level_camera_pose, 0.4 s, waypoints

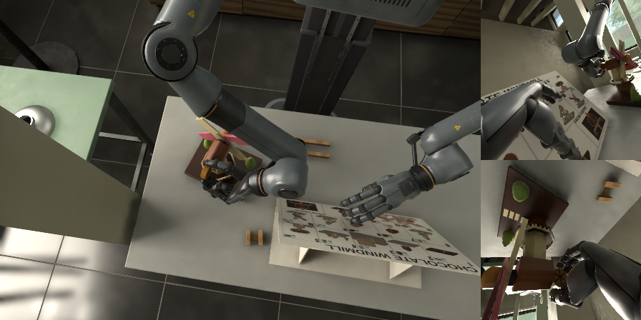R -95 778 221, -89 4 44, -20 85 -48, 41, tips 16 18 123, 26 76 125, 6 75 125, -13 42 57. L 279 809 159, -60 79 -13, 64 58 50, 96, tips 17 13 122, 29 -106 123, 6 -107 125, -18 -107 121. Base. Camera 957, -2 95 31, 100 2 0
R476694305411504544480585452041t500500500i500500500m500500500r500500500 L570702290440579487564558550096t500500500i500500500m500500500r500500500 B500500500

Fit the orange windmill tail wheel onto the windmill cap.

R476694305410503544479585452051t500495500i501505500m500505500r500498508 B501500500
